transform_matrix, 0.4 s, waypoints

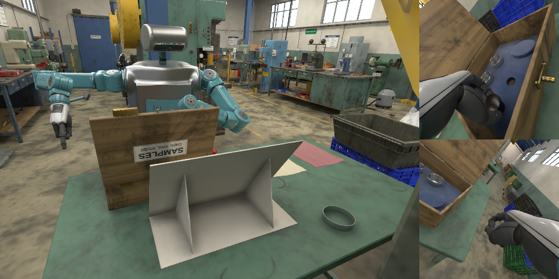R 418 -386 159, 0 0 -100, 100 -2 0, 0, tips 33 78 95, 29 110 121, 6 40 64. L 449 36 74, 0 0 -100, -94 34 0, 35, tips 15 -20 124, 21 -70 125, 4 -68 125. Base. Camera 1305 -43 502, -90 22 -38, 23 97 2
right matrix: 0.016 1.000 0.003 0.418 1.000 -0.016 0.000 -0.386 0.000 0.003 -1.000 0.159; gripper: 0.000; thumb: 0.033 0.078 0.095; index: 0.029 0.110 0.121; middle: 0.006 0.040 0.064
left matrix: -0.340 -0.940 -0.001 0.449 -0.940 0.340 -0.003 0.036 0.003 0.000 -1.000 0.074; gripper: 0.035; thumb: 0.015 -0.020 0.124; index: 0.021 -0.070 0.125; middle: 0.004 -0.068 0.125
base: 0.000 0.000 0.000

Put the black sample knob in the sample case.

right index: 0.029 0.111 0.121; middle: 0.005 0.041 0.064
left matrix: -0.340 -0.940 -0.001 0.450 -0.940 0.340 -0.003 0.037 0.003 0.000 -1.000 0.070; gripper: 0.020; thumb: 0.016 -0.038 0.120; index: 0.020 -0.058 0.122; middle: 0.004 -0.063 0.123
